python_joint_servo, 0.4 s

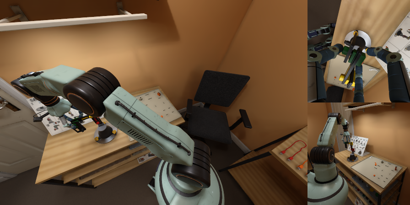R joints -22 43 59 -3 79 51, 566 217 1053, -9 -6 -99, 87 -48 -5, 52, tips 0 -45 147, 24 14 147, -24 14 146. Torso joints 302. Base. Head -48 48. Camera 23 151 1553, 45 -50 -74, -74 -67 0
arm.servo_j([-0.375, 0.752, 1.023, -0.058, 1.376, 0.890])
arm.gripper.move(0.052)
arm.move_thumb(0.000, -0.045, 0.147)
arm.move_index(0.024, 0.014, 0.147)
arm.move_middle(-0.024, 0.014, 0.146)
torso.move(0.302)
base.move(0.000, 0.000, 0.000)
head.move(-0.839, 0.839)

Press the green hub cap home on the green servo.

arm.servo_j([-0.375, 0.753, 1.022, -0.058, 1.376, 0.890])
arm.gripper.move(0.046)
arm.move_thumb(0.000, -0.044, 0.146)
arm.move_index(0.018, 0.010, 0.147)
arm.move_middle(-0.024, 0.014, 0.147)
